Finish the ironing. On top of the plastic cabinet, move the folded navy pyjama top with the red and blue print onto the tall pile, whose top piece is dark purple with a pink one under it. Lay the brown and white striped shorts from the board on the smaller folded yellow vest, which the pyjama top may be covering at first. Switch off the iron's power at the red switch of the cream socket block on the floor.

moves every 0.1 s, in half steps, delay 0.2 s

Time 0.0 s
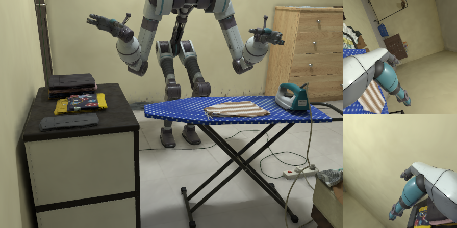C521 R423533640525487404406475478119t521486652i530630654m506630655e444618788 L615543645434486426428484567119t521513652i530370654m506370654e626613799

hold
R496504490503498506500t500503501i500497501m500496500
R492510477510496513500t500507501i500493501m500493500
R488518463516492522500t500510501i500490501m500490500
R485524456519490527500t500511500i500490500m500489500
R484524452521490529500t500510500i500491500m500489500
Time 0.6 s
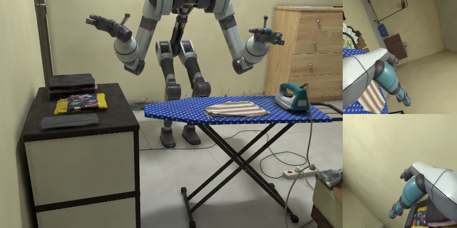C521 R422535636529496404409468474108t521494653i530622655m506623654e432614788 L615543645434486426428484567119t521513652i530370654m506370654e626613799

R484524450521490529500t500510500i500490500m500489500
R484524450523490529500t500506500i500496500m500495500e364410488
R484526450523488531500t500505500i500497500m500496500
R486524450523488531500t500504500m500499500
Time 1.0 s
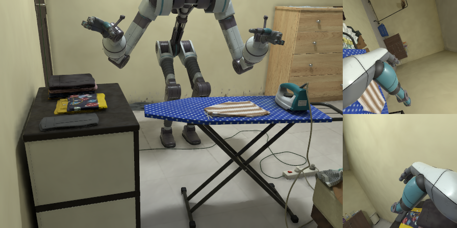C521 R419541626535517408420455461084t522506653i530610655m506610654e405598786 L615543645434486426428484567119t521513652i530370654m506370654e626613799

R486524450521490531500t500512500i500493500m500496500
R485524448521490531500t499500500i500498500m500499500
R485526448523490529500t500497500
R488524449523490529500
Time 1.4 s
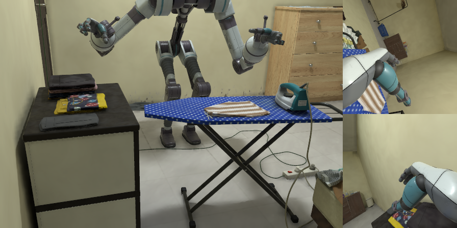C521 R415548615536539415435446447073t521513653i530606655m506608655e382577780 L615543645434486426428484567119t521513652i530370654m506370654e626613799

R488524449521490531500e428376447
R487524447521490531500
R487524447523490531500
R487524447523490529500
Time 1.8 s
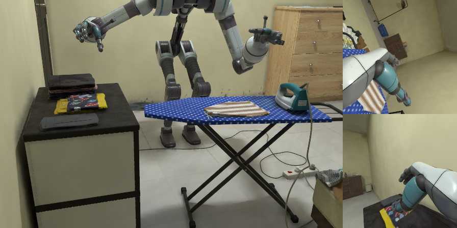C521 R412554604531559426451443434080t521508653i530608655m506608654e367551769 L615543645434486426428484567119t521513652i530370654m506370654e626613799

R489526447521490531500
R489528447521490531500
R490526449521490531500
R490526449521490529500
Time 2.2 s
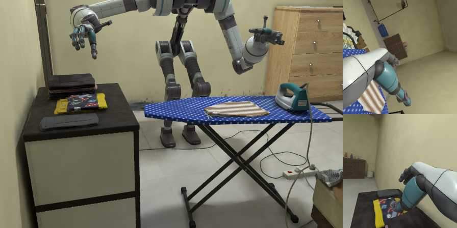C521 R409561594522576439469446422080t521508653i530608655m506608654e361527754 L615543645434486426428484567119t521513652i530370654m506370654e626613799

R489526447523490529500
R489526447523490531500
R489528447521490531500
R489530447521490531500
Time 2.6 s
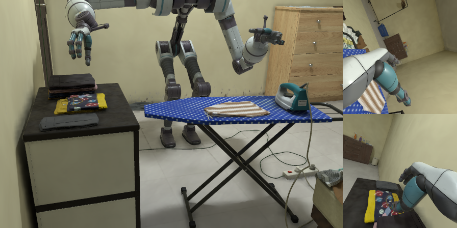C521 R406567583508588454487455412080t521508653i530608655m506608654e363510737 L615543645434486426428484567119t521513652i530370654m506370654e626613799

R489528447521490531500
R489526447521490531500
R490530449521492531500
R490530449521490531500
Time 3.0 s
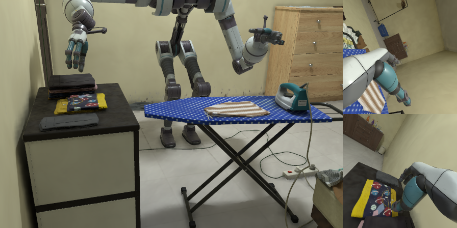C521 R402574572491594468503468405080t521508653i530608655m506608654e371496718 L615543645434486426428484567119t521513652i530370654m506370654e626613799

R492530449521490531500e567454412
R492530449521490529500e573460415
R490532451519490529500e577472414
R493524455516492526500
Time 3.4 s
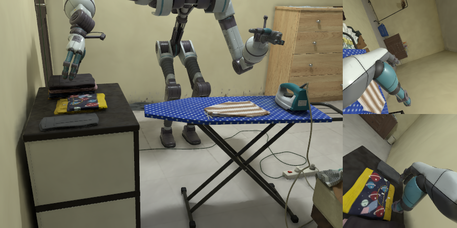C521 R399580562472594482515486402080t521508653i530608655m506608654e385486699 L615543645434486426428484567119t521513652i530370654m506370654e626613799

R495520466513494520500
R496512478508496513500
hold
hold
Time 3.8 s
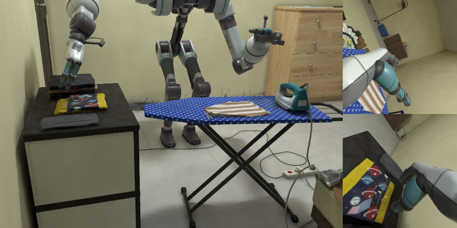C521 R397584555460591490521499402080t521508653i530608655m506608654e397484687 L615543645434486426428483567119t521513652i530370654m506370654e626613799

hold
R498502498
R483520495
R468540491
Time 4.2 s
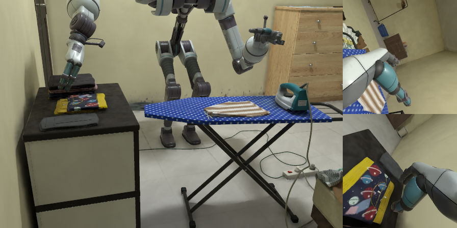C521 R397584555459591490521499402080t521508653i530608655m506608654e397484686 L615543645434486426428484567119t521513652i530370654m506370654e626613799

R464560490
R468568489
R481562493
R493548497
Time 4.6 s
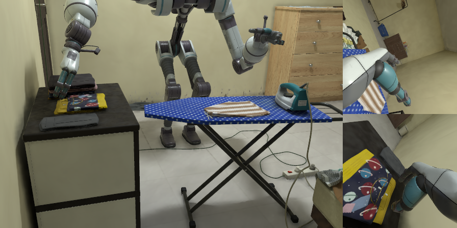C521 R390595553459591491521499402080t521508653i530608655m506608654e400490683 L615543645434486426428484567119t521513652i530370654m506370654e626613799

R500526500
hold
hold
hold
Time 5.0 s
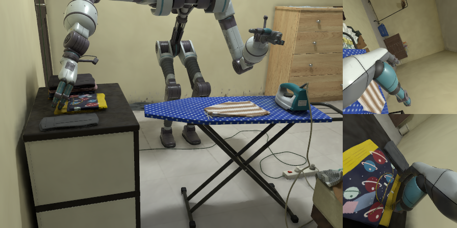C521 R389602553459591490521499402080t521508653i530608655m506608654e402494681 L615543645434486426428484567119t521513652i530370654m506370654e626613799

R500502500
R500506500
R500510500
R500500500
hold
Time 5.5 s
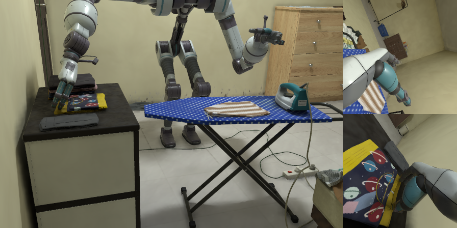C521 R389602552459591490521498402080t521508653i529607655m506608654e402494681 L615543645434485426428484567119t521513652i530370654m506370654e626613799

hold
R500500500
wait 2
R521498507
R543494513
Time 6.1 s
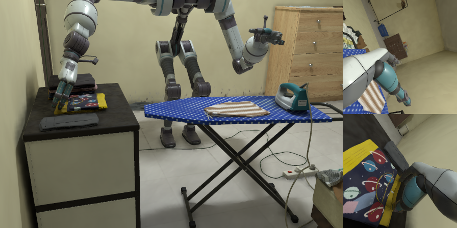C521 R389602552459591490521499402080t521508653i530608655m506608654e402494681 L615543645434486426428484567119t521513652i530370654m506370654e626613799

R554494518
R554498518
R554500518
R556500517
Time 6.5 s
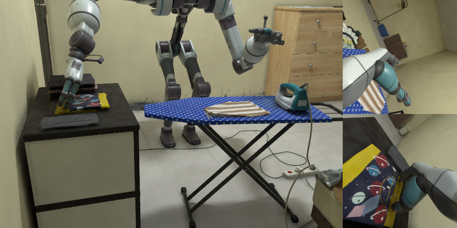C521 R398601555459591490521499402080t521508653i530608655m506608654e401490682 L615543645434485426428484567119t521513652i530370654m506370654e626613799

R556500517
R556500517
R554502518
R554502518
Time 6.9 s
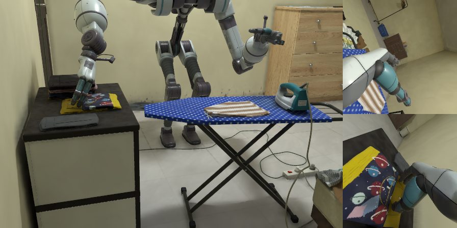C521 R410601559459591490521499402080t521508653i530608655m506608654e401489682 L615543645434485426428484567119t521513652i530370654m506370654e626613799

R551500516
R545500515
R526500508
R509500503
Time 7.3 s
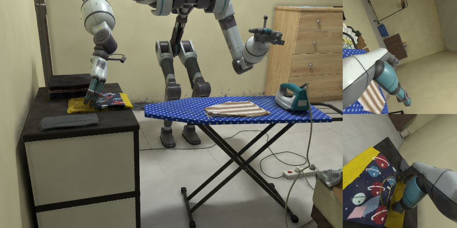C521 R421601562459591490521499402080t521508653i530608655m506608654e402487681 L615543645434486426428484567119t521513652i530370654m506370654e626613799

hold
hold
R500470500t500503500i500498500m500497500
R502440500t500507500i500494500m500493500
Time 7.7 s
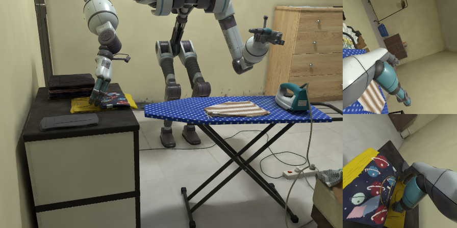C521 R423601563459591490521499402080t521508653i530608655m506608654e403487681 L615543645434486426428484567119t521513652i530370654m506370654e626613799

R513422504492506499500t500510500i500491500m500490500
R522430511485514496500t500510500i500490500m500494500
R533456515479518495500t500503500i500496500m500495500
R537480516475522494500t500503500i500496500m500496500
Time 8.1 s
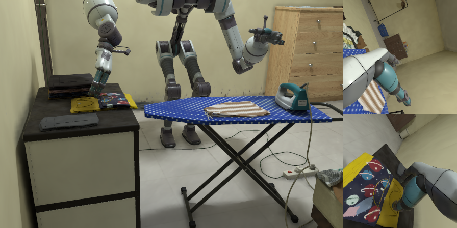C521 R425589563459590488518495402064t521516653i530601655m506600655e398482686 L615543645434485426428484567119t521513652i530370654m506370654e626613799

R541494518472524492500t500503500i500496500m500498500
R543494515470524493500t501516498i500487498m500495499
R543494517471522495500t500501500i500500499m500499500
R543494517471522495500i500503500
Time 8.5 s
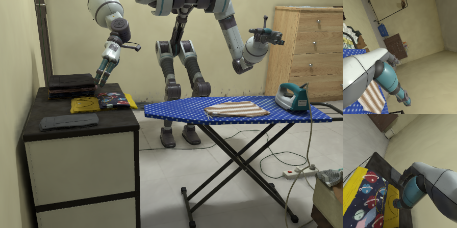C521 R433584566461589477502476403054t521521653i530594655m506596655e396485687 L615543645434486426428484567119t521513652i530370654m506370654e626613799

R543496517473524494500
R543496517472524492500
R543500517471522495500
R543502517471522495500
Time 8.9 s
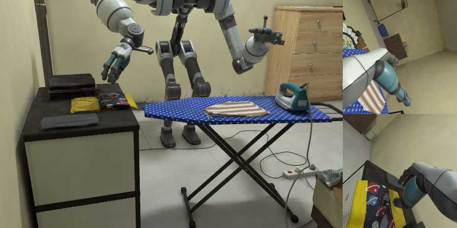C521 R442582569460585466484457411053t521521653i530595654m506595654e399488684 L615543645434486426428484567119t521513652i530370654m506370654e626613799

R543508517473524494500
R541514516473524494500
R539522516473524494500
R537528516473524494500
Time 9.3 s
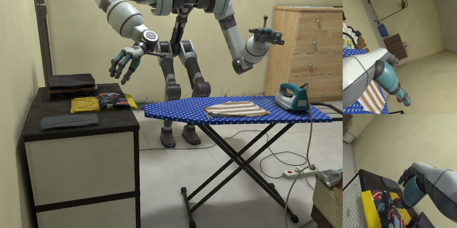C521 R450582572458579455468441426054t521521653i530595655m506595654e408493676 L615543645434486426428484567119t521513652i530370654m506370654e626613799

R539530514471524495500
R539532514471524495500
R539532514473524494500
R537532516473524494500
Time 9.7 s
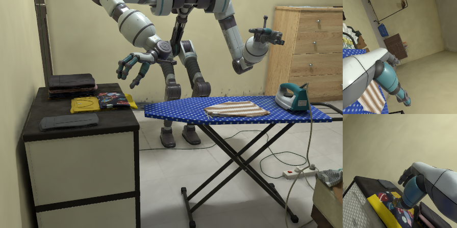C521 R458587575454571447454429446054t521521653i530595655m506595654e420502668 L615543645434486426428484567119t521513652i530370654m506370654e626613799

R537530514473524494500
R536528512475522494500
R530524511479518495500
R522518509483514497500e546528486
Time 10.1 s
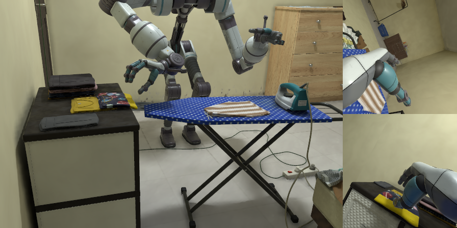C521 R466592577447562442443424470054t521521653i530595655m506595654e433513663 L615543645434486426428484567119t521513652i530370654m506370654e626613799

R511510504e531510491
R504502501
hold
R500500500500500500500
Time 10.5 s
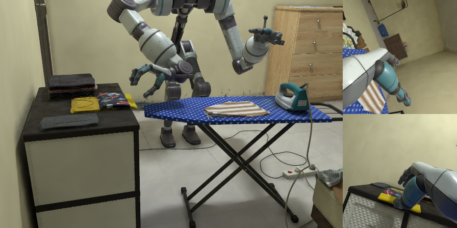C521 R469595579444557440439422482054t521521653i530595655m506595654e440517661 L615543645434486426428484567119t521513652i530370654m506370654e626613799

R498504500
R494524499499500504500
R484546499497498509500
R473558496497498509500
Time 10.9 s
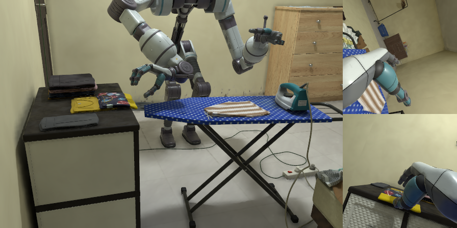C521 R469596579444557440440422483054t521521653i530595655m506595654e440518661 L615543645434486426428484567119t521513652i530370654m506370654e626613799

R464554492497498509500
R462534490
R464518490
R477504494
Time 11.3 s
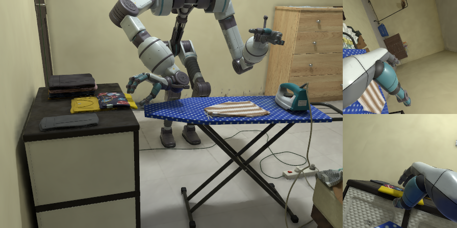C521 R463607578441552439445418483054t521521653i530595655m506595654e441525662 L615543645434486426428484567119t521513652i530370654m506370654e626613799

hold
hold
hold
Rt500504500i500497500m500497500
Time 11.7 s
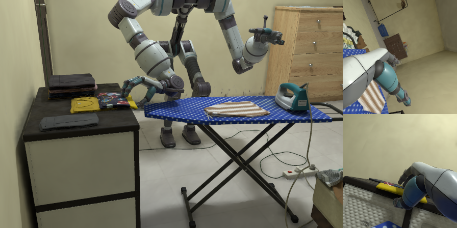C521 R459608577441552438445418483054t521521653i530595655m506595654e440525662 L615543645434486426428484567119t521513652i530370654m506370654e626613799

Rt500506500i500495500m500495500
Ri500495500m500495500
Rt500505500i500495500m500495500
Rt500504500i500495500m500495500
Rt500504500i500495500m500495500
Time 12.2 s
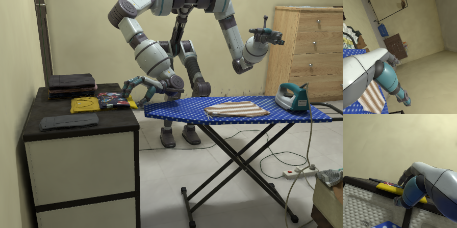C521 R459608577441552438445418483042t521527653i530589655m506590655e440525662 L615543645434486426428484567119t521513652i530370654m506370654e626613799

Rt500504500i500495500m500495500
Rt500504500i500495500m500495500
Rt500504500i500495500m500495500
Rt500505500i500495500m500495500
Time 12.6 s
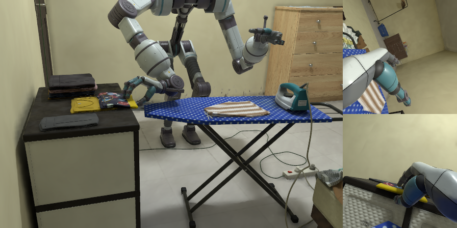C521 R459608577441552438445418483031t521531653i530583655m506584655e440525662 L615543645434486426428484567119t521513652i530370654m506370654e626613799

Rt500505500i500495500m500500499
Rt500505500i500495500m500501499
Rt500500499i500495500
Rt500499500i500495500
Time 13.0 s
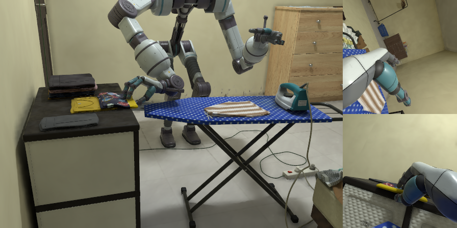C521 R459608577441552438445418483022t522537654i529576655m506583654e440525662 L615543645434486426428484567119t521513652i530370654m506370654e626613799

Rt500506499i500497499m500499500
Rt502520495i500491496m500495498
Rt503531490i500484493m500491497
Rt503529488i500479491m500489496
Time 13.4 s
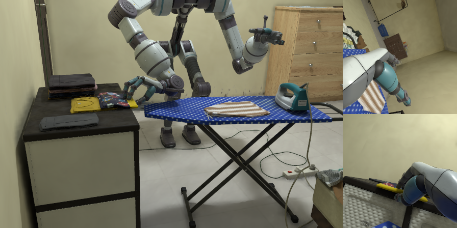C521 R459608577441552438445418483018t522540653i530574655m506582654e440525662 L615543645434486426428484567119t521513652i530370654m506370654e626613799

Rt502524490i499477491m500488496
Ri499476490
R502504500t502522491
hold
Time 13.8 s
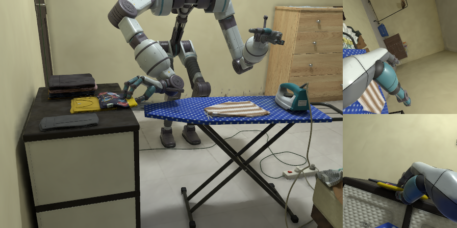C521 R459607577440551438446418484012t523546651i531575655m506581654e440525662 L615543645434486426428484567119t521513652i530370654m506370654e626613799

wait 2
R493474497
R485442492503498495500
R476412490503500493500t501522491i497476490m501490496
R472400492501500494500t500516495i497480493m501494498
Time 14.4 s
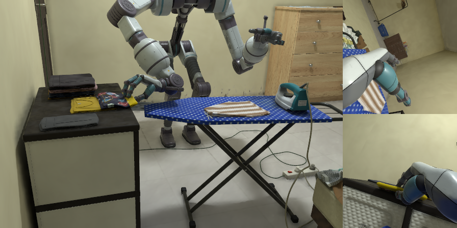C521 R457602576441553438445418483009t523547651i532574654m506578653e436520662 L615543645434486426428483567119t521513652i530370654m506370654e626613799

R468394491501500494500t500513496i499482494m501495498
R462396490501500494500
R460398492501500494500i500483493
R458398493501500496500
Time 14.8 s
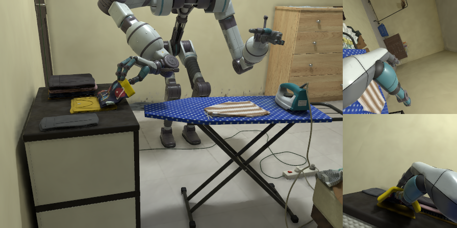C521 R451580574444556439441421482009t521545652i530572655m506577653e423505667 L615543645434485426428484567119t521513652i530370654m506370654e626613799

R456398493501500496500
R454400493501500496500
R443410501501500496500
R431424509501500496500t502517494i499483493
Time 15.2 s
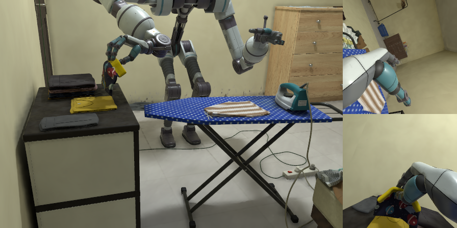C521 R442559573446559440438424481009t521545652i530572655m507577653e411494674 L615543645434485426428484567119t521513652i530370654m506370654e626613799

R415452524
R407476536t502515495i499484493
R402494542t503516495i500483493
R400500545t503515495
